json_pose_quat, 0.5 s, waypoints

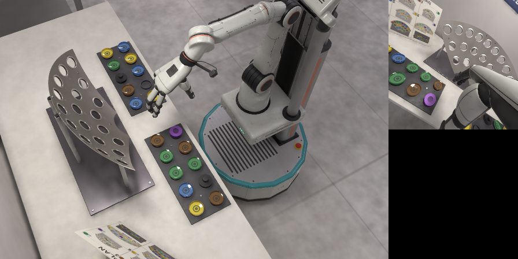R 520 61 1006, 0 0 -100, 100 0 0, 136, tips 21 -16 175, 34 148 177, 9 149 178, -14 57 94, -30 55 85. Base. Camera 887 903 2254, -26 -47 -84, -88 48 0
{"arm": {"position": [0.520, 0.061, 1.006], "rotation": [0.000, 0.707, 0.707, -0.001], "gripper": 0.136, "thumb": [0.021, -0.016, 0.175], "index": [0.034, 0.148, 0.177], "middle": [0.009, 0.149, 0.178], "ring": [-0.014, 0.057, 0.094], "little": [-0.030, 0.055, 0.085]}, "base": [0.000, 0.000, 0.000]}

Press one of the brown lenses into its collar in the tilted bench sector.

{"arm": {"position": [0.521, 0.061, 0.964], "thumb": [0.021, -0.015, 0.175]}}
